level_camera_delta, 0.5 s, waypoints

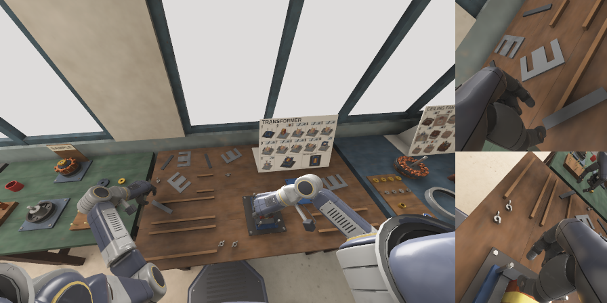R 136 626 198, 0 100 1, -100 0 -10, 13, tips 15 27 124, 15 67 126, 7 43 68, -10 42 59, -22 41 53. L -357 671 293, 0 100 0, -43 0 -90, 18, tips 15 -24 124, 15 -70 126, 6 -43 74, -10 -40 66, -21 -40 59. Base. Camera 1541, 0 76 65, 100 0 0

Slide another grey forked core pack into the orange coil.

R499493500500500500501t500499500i500500500m499500507r500499506l500499505 L500500500500500500499t500500500i500500500m500500500r500500499l499500500 B500500500
